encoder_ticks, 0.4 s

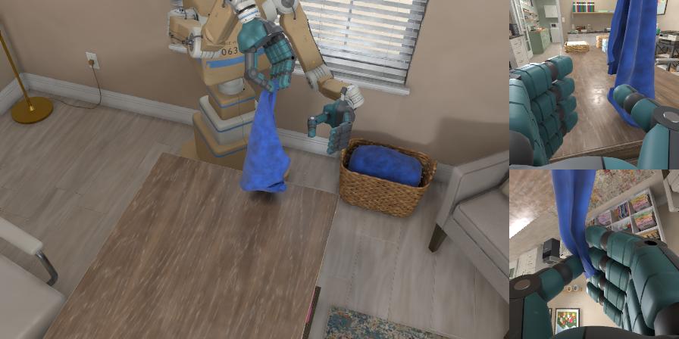R joints 107 28 47 25 -107 -83, 770 -191 1314, 65 12 -75, -12 99 5, 0, tips 0 -26 177, 43 0 182, 14 0 182, -14 0 182, -43 0 182. L joints 40 15 85 85 -51 35, 733 28 980, 54 -84 3, -84 -54 0, 51, tips 0 40 180, 43 -37 184, 14 -37 184, -14 -37 184, -43 -37 184. Torso joints 367. Camera 1728 -751 2145, -61 31 -73, 45 89 0
3266,2368,2579,2334,831,1106,0,0,-26,177,43,0,182,14,0,182,-14,0,182,-43,0,182,2500,2214,3010,3014,1465,2444,51,0,40,180,43,-37,184,14,-37,184,-14,-37,184,-43,-37,184,367

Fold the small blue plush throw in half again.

3261,2368,2592,2335,829,1030,0,0,-10,172,43,-7,179,14,-6,179,-14,-7,179,-43,-7,179,2503,2213,3001,3017,1466,2437,51,0,40,180,43,-36,184,14,-36,184,-14,-36,184,-43,-38,184,367
